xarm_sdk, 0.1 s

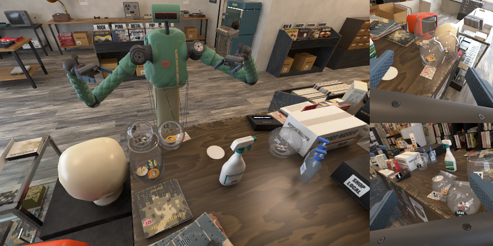R 555 -465 338, 63 77 -7, 77 -63 -3, 110. L 660 198 345, 46 -85 -24, -89 -46 -7, 110. Camera 1498 -296 717, -74 23 -63, 29 96 1
right.set_servo_cartesian([554.9, -465.4, 337.9, -159.2, -85.6, 29.9])
right.set_gripper_position(850)
left.set_servo_cartesian([659.8, 198.3, 344.8, -163.8, -75.6, -78.4])
left.set_gripper_position(850)

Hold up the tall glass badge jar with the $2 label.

right.set_servo_cartesian([553.4, -466.7, 337.8, -159.6, -85.7, 30.3])
left.set_servo_cartesian([692.0, 151.0, 339.2, -167.4, -71.8, -70.9])
